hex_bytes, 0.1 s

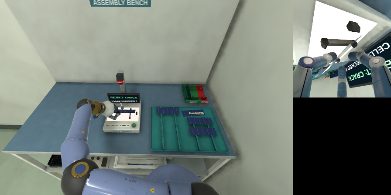R -176 656 527, 43 74 51, 1 -57 82, 29, tips 0 -21 147, 20 12 146, -20 12 147. Base. Head 0 46. Camera 737, 0 72 70, 100 0 0

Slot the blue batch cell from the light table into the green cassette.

7F680D7E8800800800DCA8008128007F37F880080C7F9800800800800800800
